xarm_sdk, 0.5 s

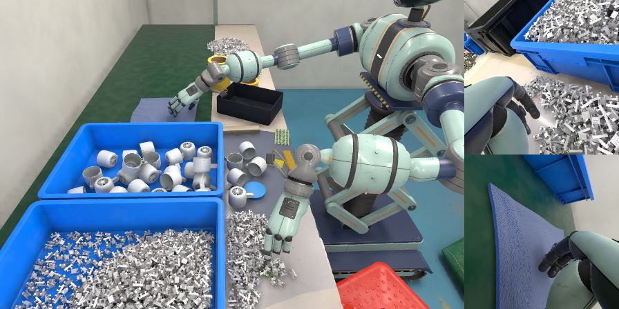R 826 -113 20, 39 -38 -84, 74 68 4, 68, tips 15 6 125, 21 88 126, 4 89 125, -12 88 122. L 539 585 71, 0 -1 -100, -47 -88 1, 43, tips 15 -7 118, 15 -86 120, 6 -44 74, -10 -40 66. Camera 658 1001 671, -3 -78 -62, -100 3 1
right.set_servo_cartesian([825.8, -113.4, 20.4, 177.3, 33.2, 131.1])
right.set_gripper_position(600)
right.move_thumb(15.1, 5.7, 124.6)
right.move_index(21.0, 88.3, 125.6)
right.move_middle(4.0, 88.7, 125.2)
right.move_ring(-12.4, 88.4, 121.6)
left.set_servo_cartesian([539.0, 584.7, 70.8, 179.4, -0.1, -27.8])
left.set_gripper_position(381)
left.move_thumb(14.7, -7.1, 118.4)
left.move_index(15.4, -86.5, 119.8)
left.move_middle(6.1, -43.6, 74.4)
left.move_ring(-9.7, -40.0, 66.1)

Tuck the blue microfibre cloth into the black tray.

right.set_servo_cartesian([825.1, -113.3, 14.2, 177.3, 33.2, 131.0])
right.set_gripper_position(602)
right.move_thumb(14.6, 6.2, 124.6)
right.move_index(21.0, 88.5, 125.6)
right.move_ring(-12.4, 87.7, 121.7)
left.set_servo_cartesian([538.7, 584.7, 70.9, 179.4, -0.1, -27.8])
left.set_gripper_position(379)
left.move_thumb(15.5, -6.8, 118.9)
left.move_middle(6.1, -43.8, 75.1)
left.move_ring(-9.7, -39.9, 65.5)
